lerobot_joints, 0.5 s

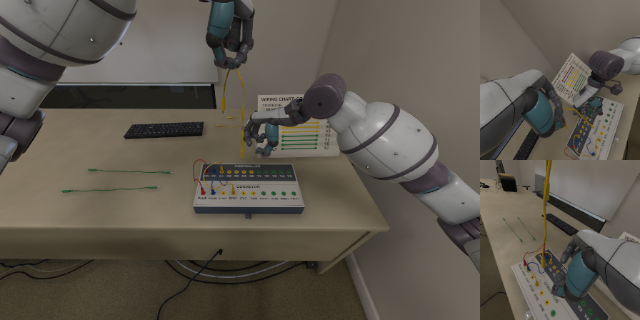R joints 80 43 -44 118 72 -74 32, 652 -45 249, -21 31 -93, 83 56 0, 12, tips 24 35 133, 26 81 135, 9 54 93. L joints 113 33 -49 115 75 -98 38, 644 15 498, 0 -1 -100, -81 58 0, 0, tips 24 -48 134, 28 -65 136, 9 -55 79. Torso joints 415. Base. Head 0 45. Camera 225 0 630, 71 0 -71, 0 -100 0
{"right_j1.pos": 79.6, "right_j2.pos": 43.1, "right_j3.pos": -44.2, "right_j4.pos": 117.9, "right_j5.pos": 71.9, "right_j6.pos": -73.9, "right_j7.pos": 32.4, "right_grip.pos": 10, "right_thumb_x.pos": 24.3, "right_thumb_y.pos": 35.0, "right_thumb_z.pos": 133.4, "right_index_x.pos": 26.2, "right_index_y.pos": 81.0, "right_index_z.pos": 134.9, "right_middle_x.pos": 8.7, "right_middle_y.pos": 54.1, "right_middle_z.pos": 92.6, "left_j1.pos": 112.7, "left_j2.pos": 32.9, "left_j3.pos": -49.1, "left_j4.pos": 115.1, "left_j5.pos": 75.4, "left_j6.pos": -98.3, "left_j7.pos": 38.3, "left_grip.pos": 0, "left_thumb_x.pos": 24.4, "left_thumb_y.pos": -48.3, "left_thumb_z.pos": 134.0, "left_index_x.pos": 28.1, "left_index_y.pos": -64.7, "left_index_z.pos": 135.5, "left_middle_x.pos": 8.9, "left_middle_y.pos": -55.4, "left_middle_z.pos": 78.6, "t1.pos": 415.5, "forward.pos": 0.0, "left.pos": 0.0, "turn_left.pos": 0.0, "pan.pos": -0.1, "tilt.pos": 45.1}

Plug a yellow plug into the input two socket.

{"right_j1.pos": 79.8, "right_j2.pos": 42.5, "right_j3.pos": -44.6, "right_j4.pos": 118.7, "right_j5.pos": 71.1, "right_j6.pos": -74.2, "right_j7.pos": 33.7, "right_grip.pos": 10, "right_thumb_x.pos": 24.3, "right_thumb_y.pos": 35.1, "right_thumb_z.pos": 133.4, "right_index_x.pos": 26.2, "right_index_y.pos": 81.1, "right_index_z.pos": 134.8, "right_middle_x.pos": 8.7, "right_middle_y.pos": 53.8, "right_middle_z.pos": 92.9, "left_j1.pos": 112.7, "left_j2.pos": 32.9, "left_j3.pos": -49.1, "left_j4.pos": 115.1, "left_j5.pos": 75.4, "left_j6.pos": -98.3, "left_j7.pos": 38.3, "left_grip.pos": 0, "left_thumb_x.pos": 25.0, "left_thumb_y.pos": -53.6, "left_thumb_z.pos": 131.2, "left_index_x.pos": 28.7, "left_index_y.pos": -60.2, "left_index_z.pos": 133.7, "left_middle_x.pos": 8.9, "left_middle_y.pos": -55.1, "left_middle_z.pos": 78.8, "t1.pos": 415.5, "forward.pos": 0.0, "left.pos": 0.0, "turn_left.pos": 0.0, "pan.pos": 0.0, "tilt.pos": 45.1}
